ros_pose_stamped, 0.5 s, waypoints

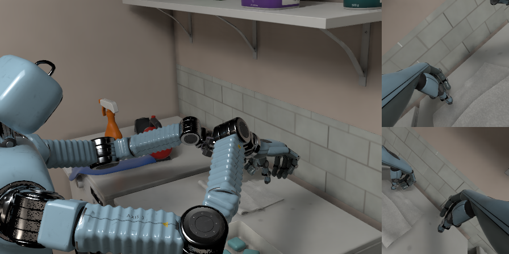R 714 -100 142, 6 1 -100, 97 23 6, 22, tips 16 70 129, 25 108 128, 6 108 127, -11 108 122, -28 112 106. L 773 118 48, 8 -2 -100, -99 13 -8, 22, tips 16 -72 128, 25 -109 127, 6 -111 128, -11 -109 122, -28 -111 106. Camera 22 -982 695, 43 84 -34, 88 -47 -6
right_pose: {position: {x: 0.7141, y: -0.1002, z: 0.1417}, orientation: {x: 0.621, y: 0.783, z: 0.025, w: 0.019}}
right_gripper: {position: 0.0218}
right_thumb: {thumb_x: 0.0160, thumb_y: 0.0696, thumb_z: 0.1286}
right_index: {index_x: 0.0248, index_y: 0.1079, index_z: 0.1276}
right_middle: {middle_x: 0.0065, middle_y: 0.1078, middle_z: 0.1273}
right_ring: {ring_x: -0.0111, ring_y: 0.1085, ring_z: 0.1223}
right_little: {little_x: -0.0279, little_y: 0.1115, little_z: 0.1063}
left_pose: {position: {x: 0.7726, y: 0.1180, z: 0.0482}, orientation: {x: -0.659, y: 0.751, z: -0.033, w: 0.025}}
left_gripper: {position: 0.0216}
left_thumb: {thumb_x: 0.0164, thumb_y: -0.0719, thumb_z: 0.1280}
left_index: {index_x: 0.0248, index_y: -0.1094, index_z: 0.1275}
left_middle: {middle_x: 0.0065, middle_y: -0.1107, middle_z: 0.1277}
left_ring: {ring_x: -0.0112, ring_y: -0.1087, ring_z: 0.1224}
left_little: {little_x: -0.0278, little_y: -0.1109, little_z: 0.1060}

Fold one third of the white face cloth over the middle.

right_pose: {position: {x: 0.7601, y: -0.0445, z: 0.0783}, orientation: {x: 0.632, y: 0.774, z: 0.013, w: 0.008}}
right_gripper: {position: 0.0238}
right_thumb: {thumb_x: 0.0153, thumb_y: 0.0690, thumb_z: 0.1287}
right_index: {index_x: 0.0253, index_y: 0.1076, index_z: 0.1277}
right_middle: {middle_x: 0.0065, middle_y: 0.1076, middle_z: 0.1272}
right_ring: {ring_x: -0.0111, ring_y: 0.1083, ring_z: 0.1222}
right_little: {little_x: -0.0278, little_y: 0.1113, little_z: 0.1063}
left_pose: {position: {x: 0.7677, y: 0.1597, z: 0.0410}, orientation: {x: -0.680, y: 0.733, z: -0.004, w: 0.001}}
left_gripper: {position: 0.0193}
left_thumb: {thumb_x: 0.0164, thumb_y: -0.0708, thumb_z: 0.1276}
left_index: {index_x: 0.0248, index_y: -0.1082, index_z: 0.1275}
left_middle: {middle_x: 0.0065, middle_y: -0.1076, middle_z: 0.1273}
left_ring: {ring_x: -0.0112, ring_y: -0.1081, ring_z: 0.1224}
left_little: {little_x: -0.0278, little_y: -0.1107, little_z: 0.1060}
